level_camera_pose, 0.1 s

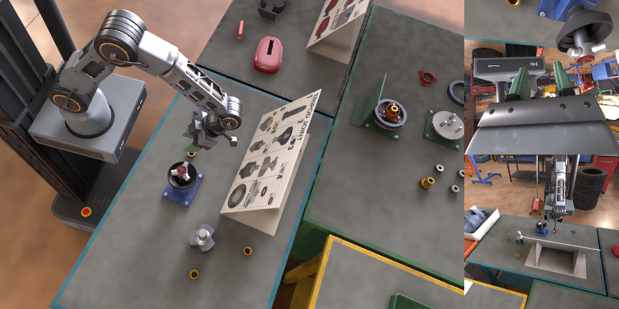R -46 986 517, -60 80 -8, 12 -1 -99, 42. Base. Camera 1150, 8 90 44, 100 -9 0
R489747379440580492512499401042 B500500500

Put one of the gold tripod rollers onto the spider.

R489751383429569490513500401042
